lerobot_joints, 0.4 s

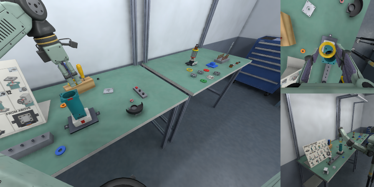R joints -60 118 70 79 59 109 35, 715 93 243, 1 -11 -99, -92 -40 3, 50. Torso joints 618. Base. Head -23 39. Camera 235 -33 479, 72 -30 -63, -39 -92 0
{"j1.pos": -59.8, "j2.pos": 118.0, "j3.pos": 70.2, "j4.pos": 79.1, "j5.pos": 58.7, "j6.pos": 108.6, "j7.pos": 35.0, "grip.pos": 42, "t1.pos": 617.9, "forward.pos": 0.0, "left.pos": 0.0, "turn_left.pos": 0.0, "pan.pos": -22.8, "tilt.pos": 38.9}

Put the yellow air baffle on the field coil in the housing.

{"j1.pos": -66.2, "j2.pos": 118.1, "j3.pos": 70.4, "j4.pos": 87.8, "j5.pos": 61.2, "j6.pos": 108.2, "j7.pos": 33.4, "grip.pos": 34, "t1.pos": 618.0, "forward.pos": 0.1, "left.pos": -0.1, "turn_left.pos": 0.0, "pan.pos": -22.8, "tilt.pos": 38.9}
